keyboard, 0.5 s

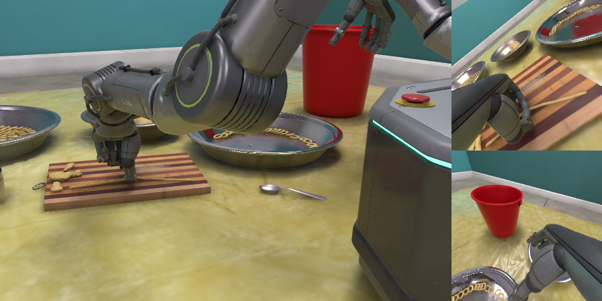R 322 106 1236, -33 91 25, 76 10 65, 114, tips 18 -13 147, 25 124 148, 5 125 149, -15 125 145, -33 123 122. L -191 367 908, 5 100 1, 23 0 -97, 0, tips 21 -47 128, 23 -62 130, 8 -52 84, -12 -48 74, -25 -47 67. Camera 386, 0 31 95, 100 -1 0

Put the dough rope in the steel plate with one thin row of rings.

L> r44 middle 0 -1 -3 ring -1 -2 -2 little 0 -1 -2
